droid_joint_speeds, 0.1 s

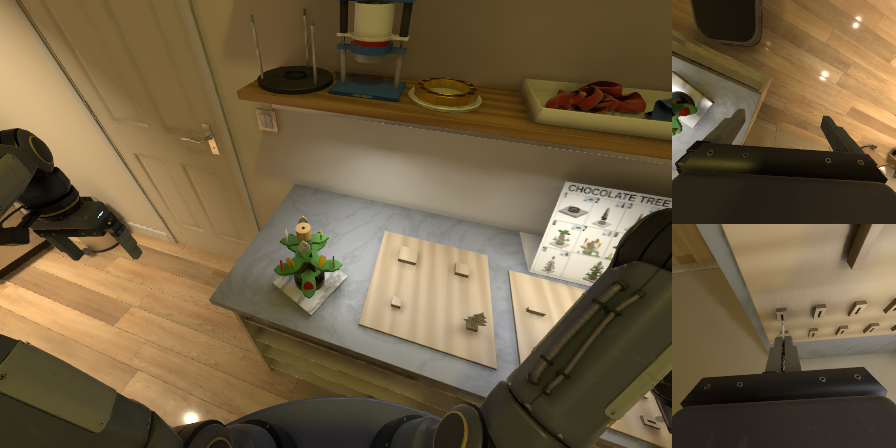R joints 31 31 -54 107 -29 7 72, 130 -692 931, -21 -54 -82, 93 -36 0, 2. L joints 4 11 -25 78 -13 82 -28, 400 463 1163, 0 0 -100, 0 100 0, 110. Torso joints 570. Base. Camera 53 -3 1586, 70 -2 -71, -3 -100 0

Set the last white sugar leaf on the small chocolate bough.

[-0.16, -0.06, -0.08, 0.03, -0.02, 0.07, 0.00, 0.96, 0.00, 0.00, 0.00, 0.00, 0.00, 0.00, 0.00, 0.00, 0.001, 0.000, 0.000, 0.00]
